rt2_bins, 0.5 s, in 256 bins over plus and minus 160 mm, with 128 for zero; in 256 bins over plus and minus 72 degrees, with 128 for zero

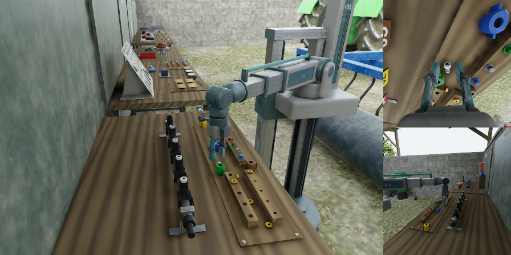R 389 -550 54, 0 0 -100, -49 87 0, 34. Camera 1237 -783 568, -90 15 -41, 16 99 -1

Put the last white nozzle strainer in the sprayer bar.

0 128 128 114 127 129 128 218
